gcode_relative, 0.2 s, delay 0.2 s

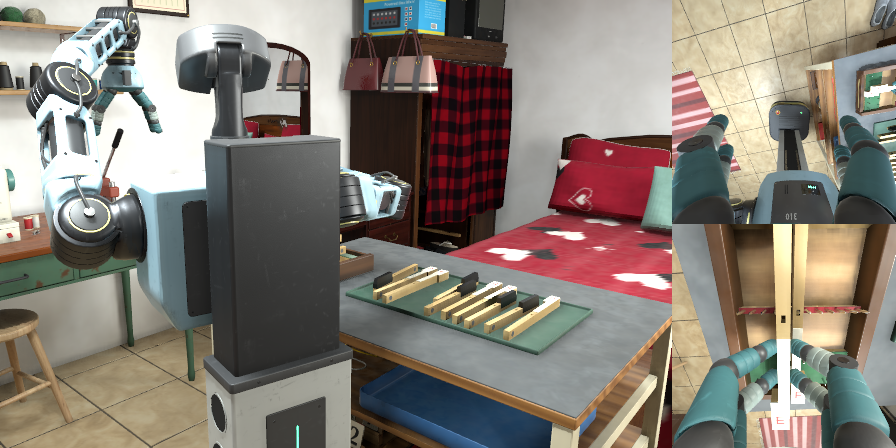R 493 -382 96, -1 0 -100, -98 -20 1, 7, tips 19 -12 130, 19 12 131, -19 11 130, -19 -12 130. L 475 60 429, 0 0 -100, 0 -100 0, 112, tips 19 66 131, 19 -66 131, -19 -66 131, -19 66 131. Base. Camera -874 406 520, 81 -54 -23, -56 -83 0

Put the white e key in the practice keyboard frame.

T1 G91 G1 X-1.0 Y-0.9 Z-3.2 A0.0 B0.0 C0.0 S0.0
